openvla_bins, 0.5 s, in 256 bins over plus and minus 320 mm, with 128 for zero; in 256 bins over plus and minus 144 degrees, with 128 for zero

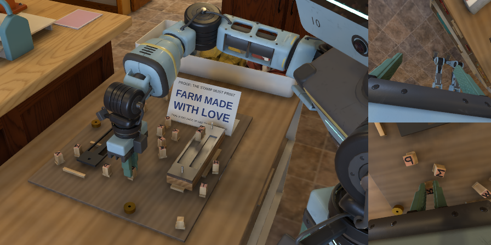R -135 118 1018, -1 81 59, 42 -53 73, 15. L 159 192 431, -2 81 59, -23 -58 78, 110. Base. Camera 737, 2 -81 -59

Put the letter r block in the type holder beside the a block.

129 119 122 128 127 127 22 128 128 128 128 128 128 255 128 128 128
